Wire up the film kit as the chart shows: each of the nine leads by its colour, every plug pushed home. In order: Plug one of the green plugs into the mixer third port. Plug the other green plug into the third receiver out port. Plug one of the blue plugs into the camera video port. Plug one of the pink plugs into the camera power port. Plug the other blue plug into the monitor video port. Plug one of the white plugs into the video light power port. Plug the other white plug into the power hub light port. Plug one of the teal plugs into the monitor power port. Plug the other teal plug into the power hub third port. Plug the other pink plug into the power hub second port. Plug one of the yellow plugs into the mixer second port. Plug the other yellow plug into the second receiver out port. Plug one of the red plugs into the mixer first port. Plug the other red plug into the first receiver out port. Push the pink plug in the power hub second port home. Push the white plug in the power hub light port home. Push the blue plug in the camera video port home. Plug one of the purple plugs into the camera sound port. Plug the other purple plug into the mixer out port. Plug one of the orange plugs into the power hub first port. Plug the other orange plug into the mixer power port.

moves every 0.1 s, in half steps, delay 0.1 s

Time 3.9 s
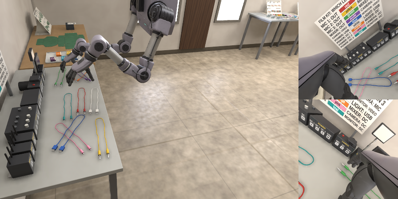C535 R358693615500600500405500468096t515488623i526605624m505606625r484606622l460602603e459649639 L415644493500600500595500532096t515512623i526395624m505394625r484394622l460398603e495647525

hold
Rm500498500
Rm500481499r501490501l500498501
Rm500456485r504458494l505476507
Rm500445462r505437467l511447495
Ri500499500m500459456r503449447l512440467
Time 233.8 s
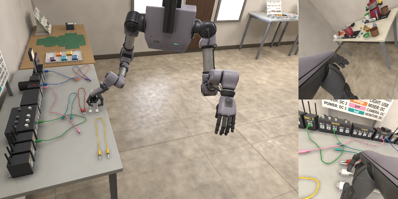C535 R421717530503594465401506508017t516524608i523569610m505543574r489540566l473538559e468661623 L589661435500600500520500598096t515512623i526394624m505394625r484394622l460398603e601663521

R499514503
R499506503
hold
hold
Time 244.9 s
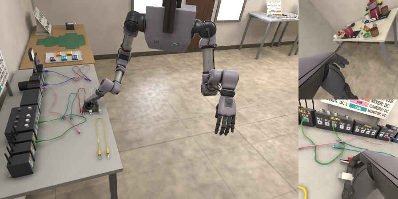C535 R412727528500594465400503507006t516530607i522560609m505544571r489540562l473538557e462662619 L589661435500600500520500598096t515512623i526394624m505394625r484394622l460398603e601663521

Ri500498499l500501498
Rt500503500i500497499m500500498r500500499
Rr500500499l500500499
Ri500496499m500500498r500501498l500500499
Rt500504500m500500498r500501498l500501498
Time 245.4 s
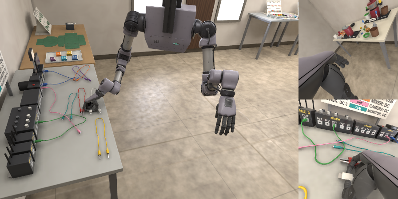C535 R412727528500594465400503507006t516531607i522559609m505544567r488541560l473539554e462662619 L589661435500600500520500598096t515512623i526394624m505394625r484394622l460398603e601663521

hold
Rm500501498r500500499
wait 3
R500494500t501506498i500495497m500500501
R498486501t501512496i499489494
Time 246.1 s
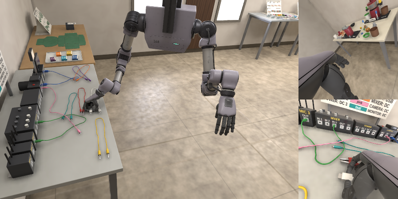C535 R412727528500594465400503507006t515531608i522559609m505545564r488542558l472540553e461661619 L589661435500600500520500598096t515512623i526394624m505394625r484394622l460398603e601664521

R497482499t502516493i499485491
R500484500t502511495i499489494m500500498r500501499l500500499
R502482499t502508497i500492496r500501498
R503482501l500501498
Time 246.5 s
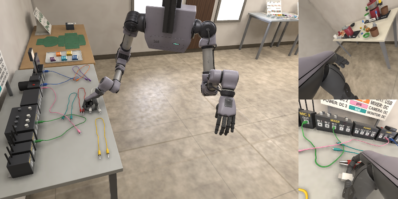C535 R412723528500594465400503507005t515532608i522559609m505545564r488543557l472540552e460660620 L589661435500600500520500598096t515512623i526394624m505394625r484394622l460398603e601663521

R500488500
R500496500
hold
hold
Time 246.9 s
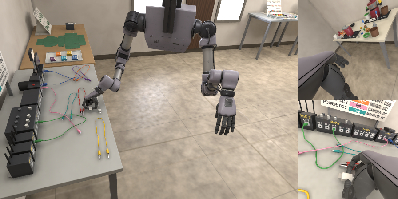C535 R412721528500594465400503507005t515532608i522559609m505545563r488543556l472541550e460660621 L589661435500600500520500598096t515512623i526394624m505394625r484394622l460398603e601663521

R497486499498504501500
R492472498496508500500
R486456499495510499500
R480440498492512498500
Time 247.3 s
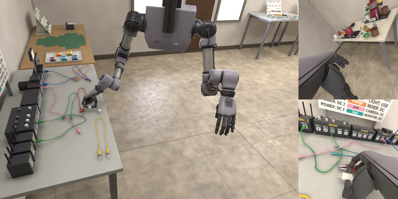C535 R410716528499593462401504512005t515532608i522559609m505545563r488543556l472541550e456659622 L589661435500600500520500598096t515512623i526394624m505394625r484394622l460398603e601663521

R472430500491516496500
R463430501492520495500t501509496i499491495
R449446500499526494500
R437468500502530492500t502511495i499489494
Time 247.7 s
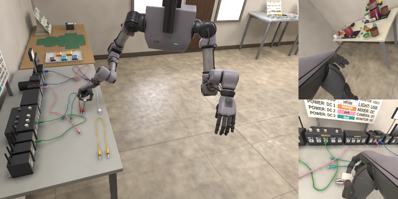C535 R402702528496591458404508527005t515532608i522559609m505545563r488543556l472541550e439650623 L589661435500600500520500598096t515512623i526394624m505394625r484394622l460398603e601663521

R428484500501532495500t503513494i499487493
R424492505503532498500t503515493i499486491
R423494508503534501500t503517492i499484490
R423494511501534502500t503519491i499483489
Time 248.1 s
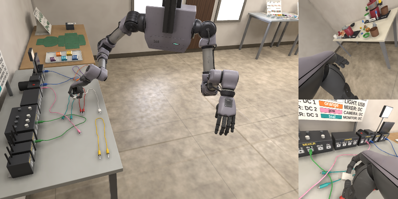C535 R386699529488591461414510550005t515532608i522559609m505545563r488543556l472541550e424642616 L589661435500600500520500598096t515512623i526394624m505394625r484394622l460398603e601663521

R426494513501532502500
R427494515502532503500t503517492i499484490m500500499
R429494514500534504500t503517491i499483489
R433494512499532503500t503518491
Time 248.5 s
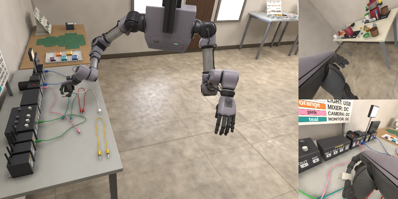C535 R371698532479591465426509567005t515532608i522559610m505545563r488543556l472541550e418638611 L589661435500600500520500598096t515512623i526394624m505394625r484394622l460398603e601663521

R439498510499530503500
R449502509499526503500
R466502506501520502500
R477498504500514500500t503516492i499484490
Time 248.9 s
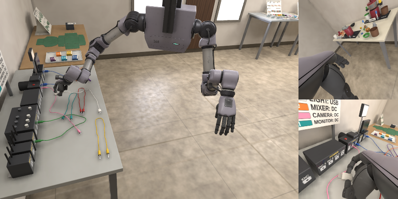C535 R358698534470591470443508582005t515532608i522559610m505545562r488543556l472541550e416640603 L589661435500600500520500598096t515512623i526394624m505394625r484394622l460398603e601663521

R488498503t502511495i499488493
R494498501501502502500t502508497i499492496r500500499
hold
Ri499492495
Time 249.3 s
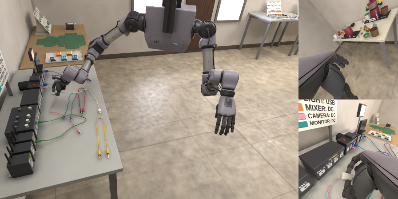C535 R356698534469590471445508583005t515532608i522559610m505545562r488543555l472541550e415640602 L589661435500600500520500598096t515512623i526394624m505394625r484394622l460398603e601663521

B500500499
B503497492
B507493480
B512488465
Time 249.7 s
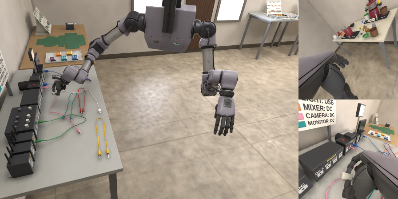C535 R354698538468590472448508585005t515532608i522559609m505545562r488543555l472541550e415640604 L584661433500600500523500597096t515512623i526394624m505394625r484394622l460398603e598663518

B517483452
B521478441
B522475434
B524473428
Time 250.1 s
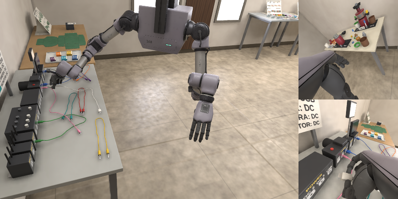C535 R341698559464590476460508591005t515532608i522559609m505545562r488543555l472541550e411640614 L554661422500600500536500593096t515512623i526394624m505394625r484394622l460398603e583663507

B524473426
B524474428
B522476434
B520479441
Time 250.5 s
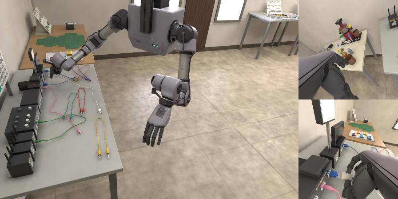C535 R327698599460590486483508598005t515532608i522559609m505545562r488543555l472541550e408640637 L500661415500600500558500582096t515512623i526394624m505394625r484394622l460398603e545663488

B516483452
B512487465
B507492479
hold
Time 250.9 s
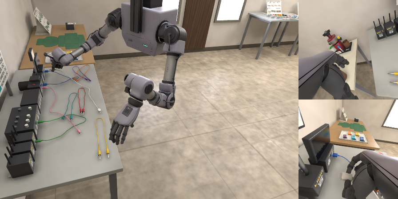C535 R323697617458590490494508599005t515532608i522559609m505545562r488543555l472541550e408640646 L476661416500600500566500575096t515512623i526394624m505394625r484394622l460398603e530663484

hold
hold
hold
hold
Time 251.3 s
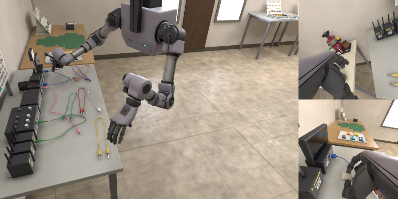C535 R323698618458590491494508600005t515532608i522559609m505545562r488543555l472541550e409640647 L475661416500600500566500575096t515512623i526394624m505394625r484394622l460398603e528663484

hold
R497510499501498497500
R493520500500498496500
R490534499499496494500
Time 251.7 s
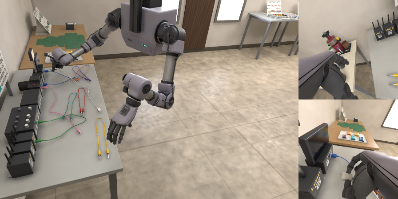C535 R323700618460591490494508599005t515532608i522559609m505545562r488543555l472541550e409642645 L475661416500600500566500575096t515512623i526394624m505394625r484394622l460398603e528663484

R486546499498494492500
R480554498499496494500t502509496i500491495r500500501
R477558497500498496500t502511495i499489494
R478552494501498497500t502513494i499488493
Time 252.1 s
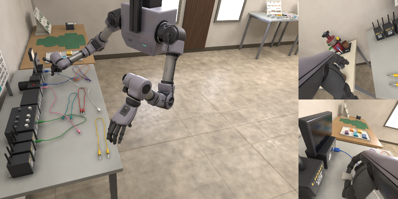C535 R319711618465593488491509599005t516532608i522559609m505545562r488543556l472541550e410650636 L475661416500600500566500575096t515512623i526394624m505394625r484394622l460398603e528664484

R479544496t502515493i499486492
R481532495t503517492i499484490
R485520495t503518491i499483489
R494510497t503516492i499484490
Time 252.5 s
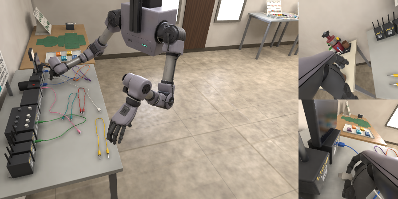C535 R315719617466593488491509599005t515532608i522559609m505545562r488543556l472541550e409654626 L475661416500600500566500575096t515512623i526394624m505394625r484394622l460398603e528664484

Rt502512495i499489494r500500499
Rt502508497i500492496
R500500500
hold
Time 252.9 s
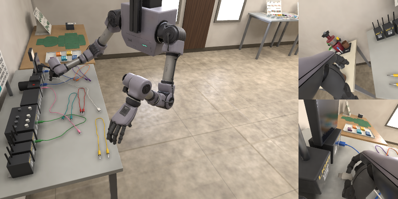C535 R315719617466593488491509599005t516532608i522559610m505545562r488543555l472541550e409654626 L475661416500600500566500575096t515512623i526394624m505394625r484394622l460398603e528663484

Rr500500501
hold
R494500497
R488500495503498501500
R484498493505496501500
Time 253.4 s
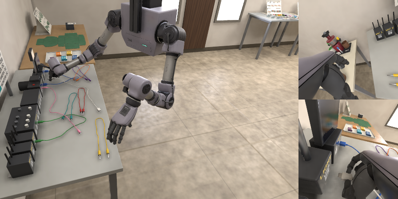C535 R314719616466593489490508599005t516532608i522559610m505545562r488543556l472541550e408655624 L475661416500600500566500575096t515512623i526394624m505394625r484394622l460398603e528663484

R486498492505496501500
R486498492505498501500
R485498495505498501500
R487500494505498501500
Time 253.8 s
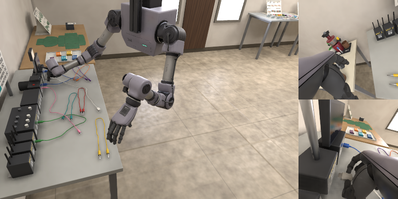C535 R310718615465593492488504599005t516532608i522559610m505545562r488543556l472541550e406655619 L475661416500600500566500575096t515512623i526394624m505394625r484394622l460398603e528663484

R490500494504498502500
R494502497
R497500499
hold
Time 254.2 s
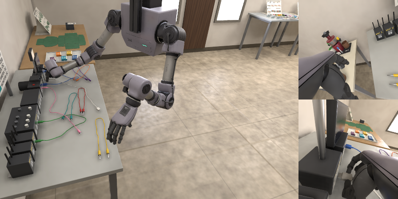C535 R309719614464593493487502599005t516532608i522559610m505545562r488543556l472541550e406656617 L475661416500600500566500575096t515512623i526394624m505394625r484394622l460398603e528663484

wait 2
R498500501
R497500502
hold
R499500503
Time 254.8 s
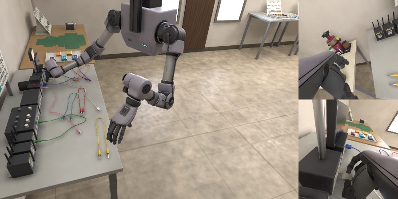C535 R308719614464593493487502599005t516532608i522559610m505545562r488543556l472541550e405656617 L475661416500600500566500575096t515512623i526394624m505394625r484394622l460398603e528663484

R498500501
hold
R496500498
R496500498
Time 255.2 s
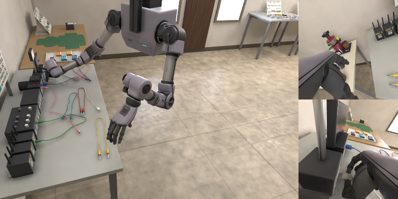C535 R308719614464593493487502599005t516532608i522559610m505545562r488543556l472541550e405655616 L475661416500600500566500575096t515512623i526394624m505394625r484394622l460398603e528663484

R496500498
hold
R495500499
hold
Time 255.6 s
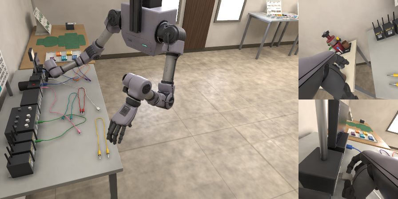C535 R308719614464593493487502599005t516532608i522559610m505545562r488543556l472541550e405655616 L475661416500600500566500575096t515512623i526394624m505394625r484394622l460398603e528663484

R495500499t501509496i499491495
Rt502511495i499489494
R495498499t502513494i499488493
R494498497t503515493i499486492
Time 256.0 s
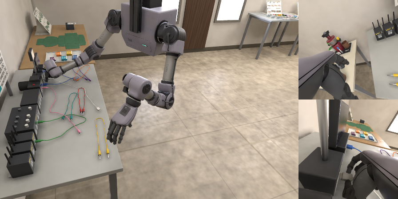C535 R307719614464593493487502599005t515532608i522559609m505545562r488543556l472541550e404655615 L475661416500600500566500575096t515512623i526394624m505394625r484394622l460398603e528663484

Rt504516492i499484490
R500498500t505518491i499483489
R500498500
hold
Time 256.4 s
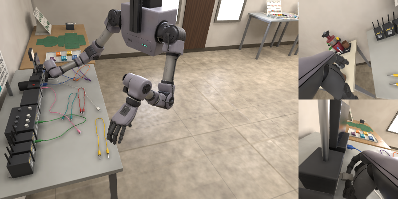C535 R307719614464593493487502599004t514532608i522559609m505545562r488543556l472541550e404655615 L475661416500600500566500575096t515512623i526394624m505394625r484394622l460398603e528663484

hold
hold
hold
Rt504516492i499486491r500500499
R498498497t503511495i499490494m500501499r500501498l500500499
